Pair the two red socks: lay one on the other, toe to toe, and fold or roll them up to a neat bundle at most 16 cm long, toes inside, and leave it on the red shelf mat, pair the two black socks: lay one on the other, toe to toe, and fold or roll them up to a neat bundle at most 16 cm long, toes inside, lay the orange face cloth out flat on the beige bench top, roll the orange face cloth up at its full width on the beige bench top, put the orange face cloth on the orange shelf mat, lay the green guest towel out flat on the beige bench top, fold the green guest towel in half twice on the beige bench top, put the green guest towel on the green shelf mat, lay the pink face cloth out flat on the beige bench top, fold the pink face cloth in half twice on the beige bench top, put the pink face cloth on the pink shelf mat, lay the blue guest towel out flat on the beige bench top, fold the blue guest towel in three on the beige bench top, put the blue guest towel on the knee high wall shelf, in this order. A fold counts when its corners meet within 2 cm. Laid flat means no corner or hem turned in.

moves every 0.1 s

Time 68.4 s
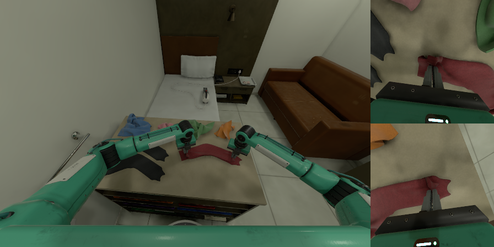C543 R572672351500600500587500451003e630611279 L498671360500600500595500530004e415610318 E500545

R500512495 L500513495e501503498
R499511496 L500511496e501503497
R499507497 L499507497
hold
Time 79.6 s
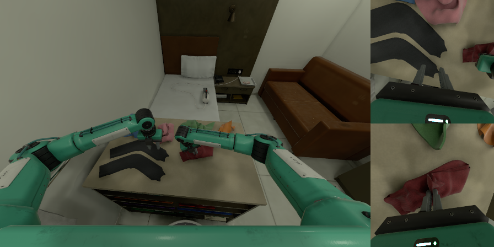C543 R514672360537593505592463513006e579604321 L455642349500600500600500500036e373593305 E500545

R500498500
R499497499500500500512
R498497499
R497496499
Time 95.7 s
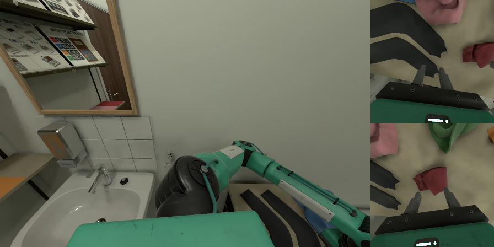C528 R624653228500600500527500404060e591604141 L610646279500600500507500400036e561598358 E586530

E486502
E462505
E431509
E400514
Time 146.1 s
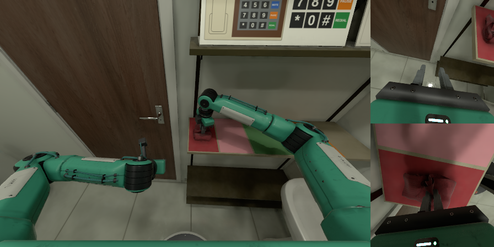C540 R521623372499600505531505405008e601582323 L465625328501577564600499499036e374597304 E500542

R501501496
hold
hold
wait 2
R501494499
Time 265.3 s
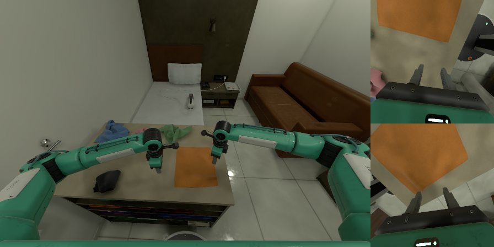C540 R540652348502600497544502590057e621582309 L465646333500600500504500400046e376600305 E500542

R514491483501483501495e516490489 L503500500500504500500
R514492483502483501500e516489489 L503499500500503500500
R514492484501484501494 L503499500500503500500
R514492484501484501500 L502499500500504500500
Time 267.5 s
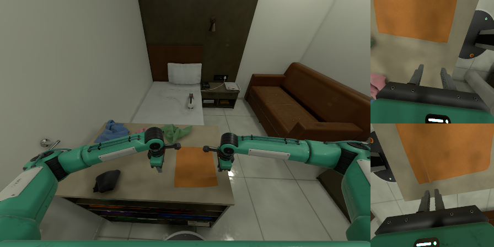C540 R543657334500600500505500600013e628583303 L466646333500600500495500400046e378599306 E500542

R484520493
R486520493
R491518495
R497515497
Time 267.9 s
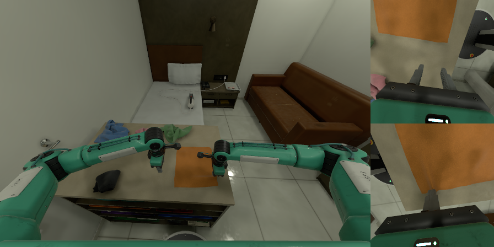C540 R537666332500600499505501600000e623588305 L466646333500600500495500400046e378599306 E500542

R500514499
R500513499e497504501
R500513498e497503501
R500513499
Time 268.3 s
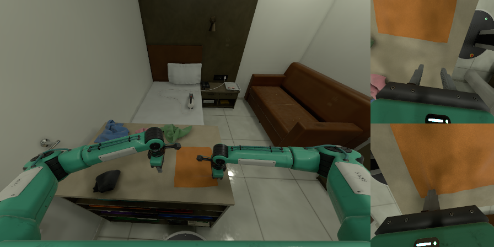C540 R537672332500600499505501600000e622591305 L466646333500600500495500400046e378599306 E500542

R500513499
R500512499
R500507497
R500502495
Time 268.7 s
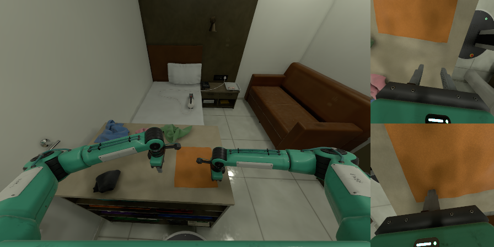C540 R537677332500600500505500600000e621593305 L466646333500600500495500400046e378599306 E500542

R500501493
R500500493
R500494495
R500487497
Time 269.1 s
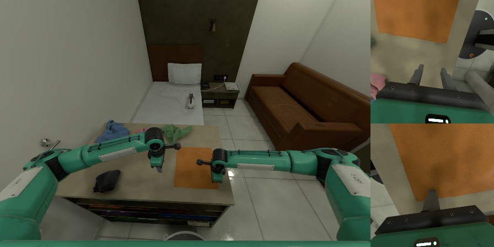C540 R537676330500600500505500600000e622593304 L466646333500600500495500400046e378599306 E500542

R499482499
R500481499
R504477500
R508473501
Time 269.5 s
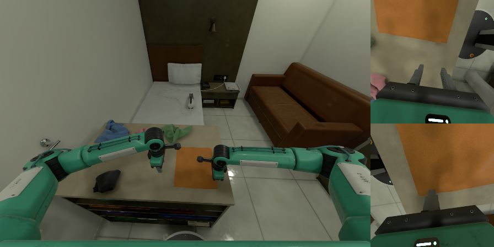C540 R537668330500600500505500600000e624589304 L466646333500600500495500400046e378599306 E500542

R510471501
R509473501
R506483500
hold
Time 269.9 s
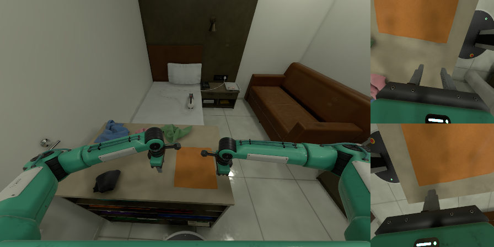C540 R541658331500600500505500600000e628584303 L466646333500600500495500400046e378599307 E500542

hold
hold
hold
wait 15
R498502499507500500500 L508506498507500500492
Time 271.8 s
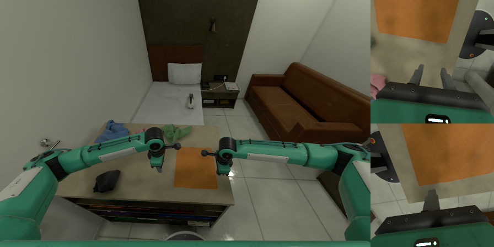C540 R541658330500600500505500600000e628584303 L466646333500600500495500400046e378599306 E500542

R496505500514500499500e500503499 L516514498514500500483
R496506499517500499500e499505499 L520517498517500500500
R496505500517500499500 L520516499517500499491
R496506500516500499500 L519517499516500499500
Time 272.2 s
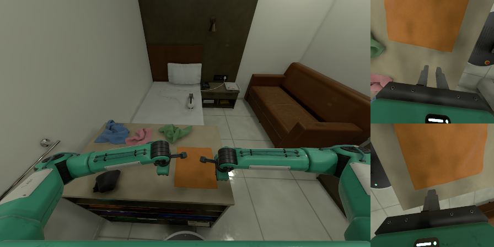C540 R539660331501598522505478597000e628586302 L474653333500598522496522403020e382605307 E500542

R495506500516500500500 L520516499516500499491
R495506500516500500500 L520517499517501499500
R495506499517500499500 L519516499517501499489
R496507499517500499500 L517516498516500499500e515514498
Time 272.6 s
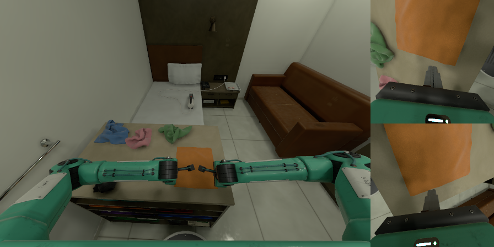C540 R538663331502589545504455589000e626593300 L482660333501589545495545411000e389612306 E500542

R496509499516500499500 L515516498516500499500
R497512499514500499500 L511518498515500499500
R498514499513500500500 L506518498513500499500
R499515499512499500500 L502517498512500500500
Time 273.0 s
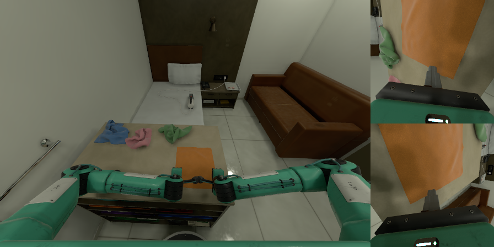C540 R536668331503578563504437578000e624600298 L487668333502578563496563422000e394619303 E500542

R500515498511500499500 L501516498511500500500
R500513498507500499500e495510498 L500513498
R500510499e496504501 L499509498
R499507500 L499507499
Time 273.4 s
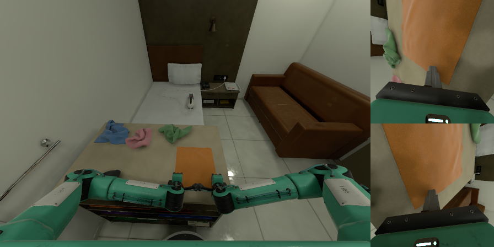C540 R536674331503571571503429571000e622605296 L488674333502571570496570429000e395622301 E500542

R499506499 L499506499501500500500
hold
L500502499
hold
hold
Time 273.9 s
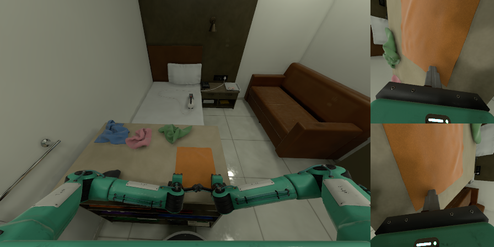C540 R536675332504570571503429570000e622606297 L488675333502570571496571430000e395623300 E500542

R500502491 L500502492
R499502484 L499502484
R499502479 L499502479e499503496
R499502479 L498502479e499503497
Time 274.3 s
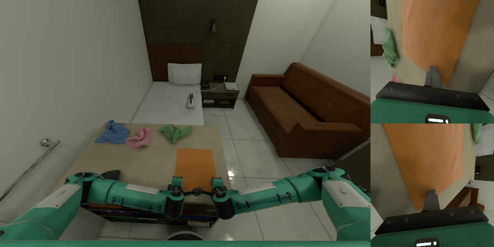C540 R536675328504570571503429570000e622607295 L488675329503570572496572430000e395624299 E500542

R500502479 L498502480
R499502480 L499502481
R499502480 L499502480
R499502479e499505497 L498502479
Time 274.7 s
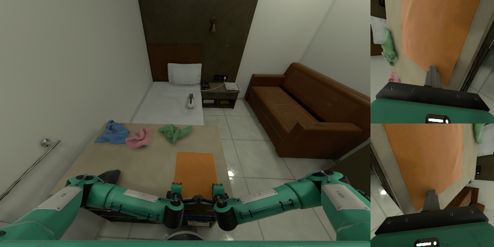C540 R536675319503570571503429570000e622610293 L487675320503570572496572430000e395626297 E500542

R500502479e499505497 L498502479
R499502480e499506495 L498502480
R499502480e499507495 L499502480
R499502481e498506495 L499502482
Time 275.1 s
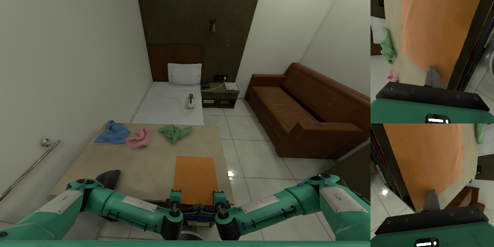C540 R535675312503570571503429570000e621613291 L487675313503570572496572430000e396629294 E500542

R500502487e499504497 L499502488
hold
hold
hold
hold
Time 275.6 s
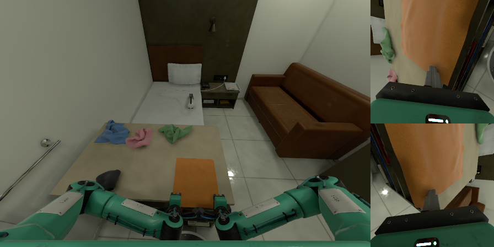C540 R535675308503570571503429570000e620614290 L487675310503570572496572430000e396630293 E500542

R500501498499500500514 L499501498499500500514
R500497496499500500508 L499496496499500500508
R500491494499500500510 L499493492498500500505
R500489493 L499491492
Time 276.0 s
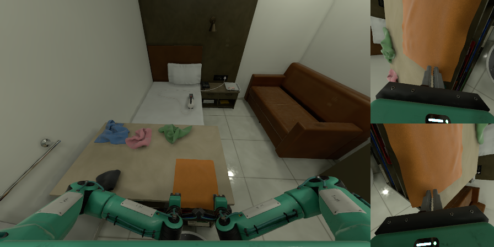C540 R535674307503571571503429571010e621614290 L487674308503570571497571430011e396630293 E500542

R500488491500500500516 L499488491499500500515
R500491488 L499490488
R499493485500500500515 L500492485500500500515
R499494482 L500494482e505504498
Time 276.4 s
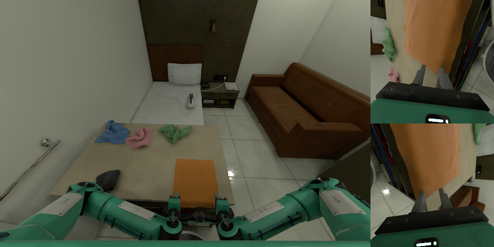C540 R535670302503571571503429571041e621615289 L486669304503571570497570429041e396631292 E500542

R499495481500500500515 L499496481500500500515
R499498484e496506498 L499498484
R499501488e496505499 L499501488
R499505494e498503499 L500506494
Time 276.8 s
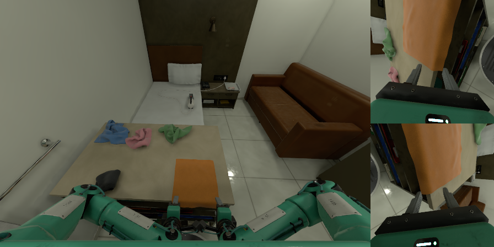C540 R535669296503571571503429571056e620618287 L486669297503571570497570429056e398633290 E500542

R499510500e499501499 L500510500
R500514507e500499501 L500514506
R500516510e501498502 L500516510
R500516511e501498502 L500517511
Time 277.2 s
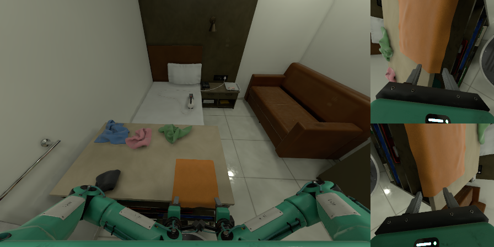C540 R535674297503571571503429571056e619618287 L486673299503571570497570429056e397633290 E500542

R500515510e500498502 L499515510
R500509506 L499509506
R500503502 L500503501
hold
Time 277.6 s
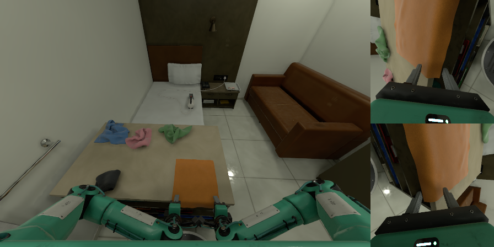C540 R535679301503571570503429571056e619618288 L486679302503571570497570429056e396632290 E500542

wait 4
R499499499
hold
R499500499
hold
hold
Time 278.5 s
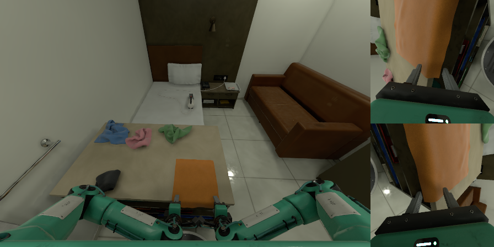C540 R535679301503571570503429571056e619618288 L486679302503571570497570429056e396632290 E500542

R499498501500500500495 L500498501501500500495
R499498502500500500490 L500498502501500500490
R500498502 L500498502500500500500
R500497501500500500495 L499497501500500500495
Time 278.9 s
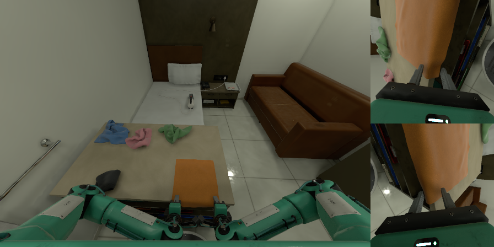C540 R535679302503571570503430571046e619617288 L487678303503571571497571429046e396632290 E500542

R500497499
R500497497500500500495 L500497498500500500495
L500497497
R499498497501500500493 L500497497500500500490
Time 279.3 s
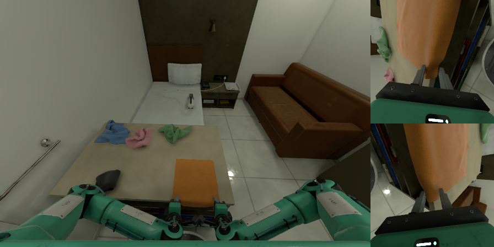C540 R535678302503571570503430571036e619617288 L486677303503571571497571429036e396632290 E500542

R499497497 L499498497500500500490
R500497497500500500490 L500498497500500500495
R500497497500500500493 L500498497
R500497497 L500497497
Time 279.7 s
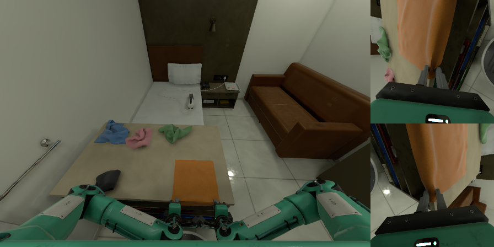C540 R535677301503571571503429571022e620617287 L487677302503571571497571429021e397632290 E500542

R499498498
hold
hold
L499500499500500500504
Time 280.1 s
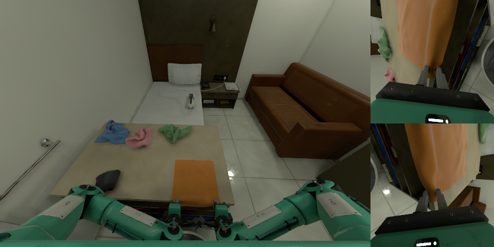C540 R535676300503571571503429571022e619617287 L486676302503571571497571429021e397632290 E500542

hold
L500499499500500500497
hold
hold
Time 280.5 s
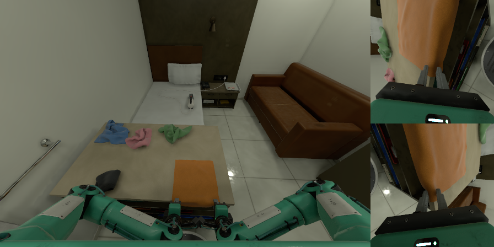C540 R535676300503571571503429571022e619617287 L486676302503571570496570429022e397632290 E500542

hold
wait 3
R500499499500500500490 L499499499500500500493
R500499499500500500490
hold
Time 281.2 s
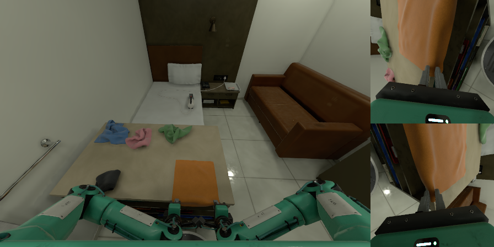C540 R535676300503571571503429571015e619617288 L486676302503571570496570429015e396632290 E500542

R500499500500500500492
R500499500500500500493 L500499499500500500494
hold
hold
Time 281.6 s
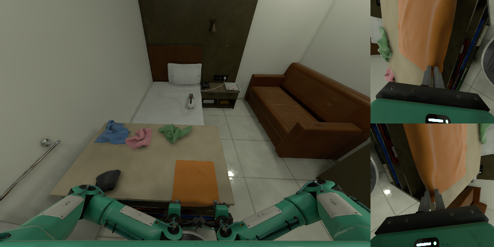C540 R535676300503571570503430571014e620617287 L486676302503571570496570429008e396632290 E500542

R500499500501500500493 L500499499500500500493
hold
hold
R499499500 L500499499
hold
hold
R500499500
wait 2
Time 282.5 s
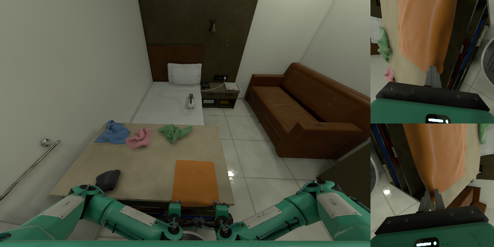C540 R535676300503571571503429571013e620617287 L487676301503571570496570429000e397632290 E500542

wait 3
L499500500
hold
L500499500
hold
hold
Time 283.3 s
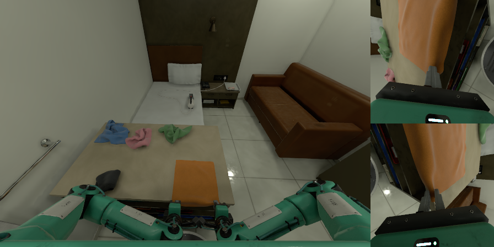C540 R535676300503571571503429571013e620617287 L486676302503571570496570429000e397632290 E500542

R500498499500500499508 L499499499501500500514
R500497499500500499515 L499498498501500500524
R499497498500500500511 L500497497500500500500
R499497497500500500508 L500496496500500500512
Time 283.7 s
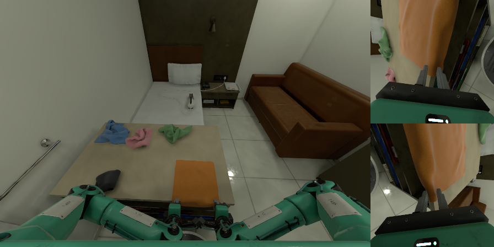C540 R535675299503571570503430571024e620617287 L486675301503571571496571429034e397632290 E500542

R500494494 L500494494
R500492492501500500520 L499492492500500500512
R499491491 L499491491
R499491491500500500512 L499491491500500500512
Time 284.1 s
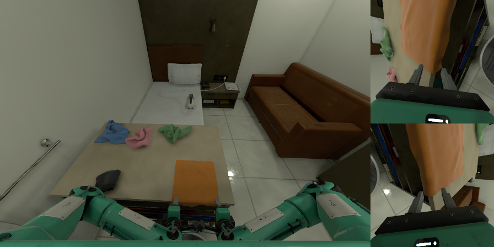C540 R535672297503571571503429570057e619618287 L486672298503571571496571429058e397633289 E500542

R499491491 L499491491
R500492491e498501502 L499492492e503500502
R500494494 L500495495
hold
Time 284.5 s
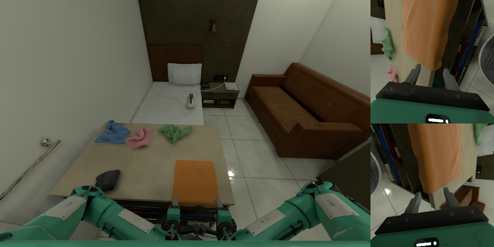C540 R535669294503571571503429571060e619618287 L486669296503571571496571429060e398633290 E500542

hold
hold
hold
hold
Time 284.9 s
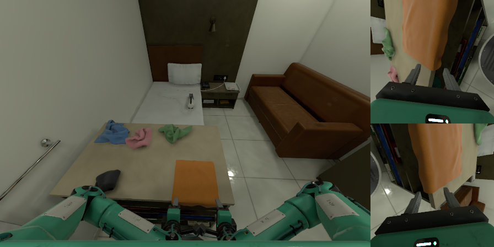C540 R535669294503571571503429571060e619619287 L486669296503571571496571429060e398633290 E500542

hold
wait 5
R495518506 L502518506
R492534512 L503534512
R494529511 L502529510
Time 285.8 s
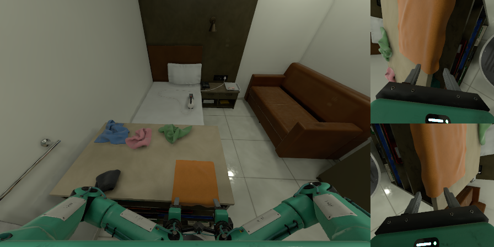C540 R533677297503571571503429571060e617620287 L487677298502571571496571429060e398634289 E500542

R497514505 L500515504
R499508501e498499503 L500508501
R500507501 L500507501
R500504503 L500504503e500497504
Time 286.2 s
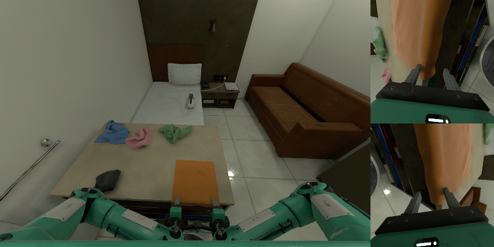C540 R532682299503571571503429570060e616621287 L487682300502571571496571429060e398634288 E500542

R500501504 L500501504
R500501506 L500501506
R501501506 L500501506
R501501506 L500501506
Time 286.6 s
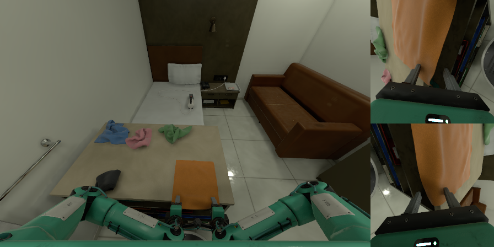C540 R532682301503570571503429570060e616620288 L488682302503570571496571430060e398633290 E500542

R501500505 L500501505
R501498503 L499498503
R500495501 L499496501
R500494499 L500493500
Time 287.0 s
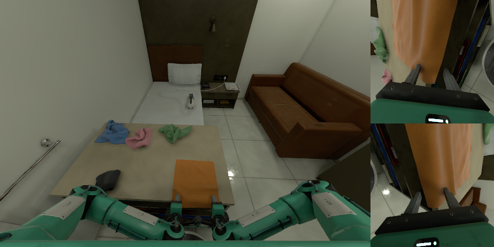C540 R533682302503570571503429570060e617619288 L487682304503571571496571429060e397633290 E500542

R500494498 L500493499
L500495498
R499497499
hold
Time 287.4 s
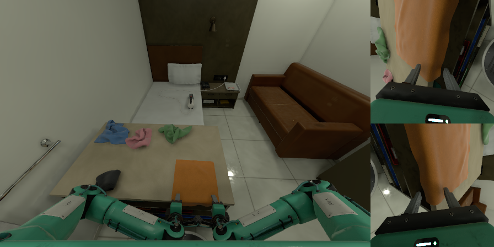C540 R533680302503571571503429571060e617619288 L488680304503571571496571429060e397633290 E500542

hold
hold
hold
hold
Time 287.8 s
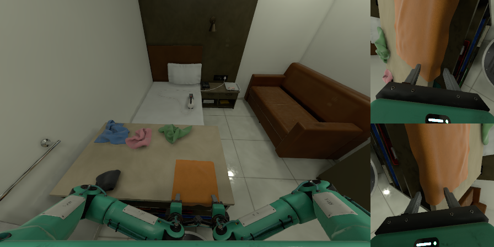C540 R533680302503571571503429571060e617619288 L488680303503571571496571429060e397633290 E500542

hold
hold
hold
hold
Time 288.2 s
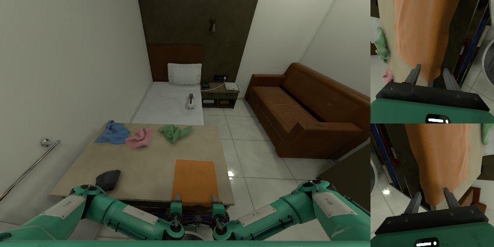C540 R533680302503571571503429571060e617619288 L488680303503571571496571429060e398633290 E500542

hold
hold
hold
R500501503500500500508 L499501503500500500507
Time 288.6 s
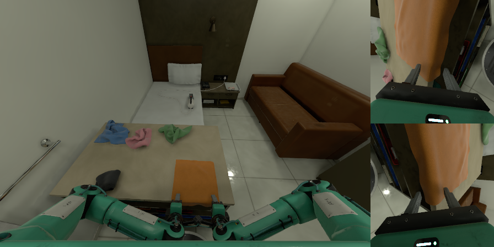C540 R533680302503571571503429571060e617619288 L488680303503571571496571429060e398633290 E500542

R500503507500500500515 L500502507500500500514
R500503508 L500502508
R500502507500500500494 L500502507500500500495
R500499503 L499499503
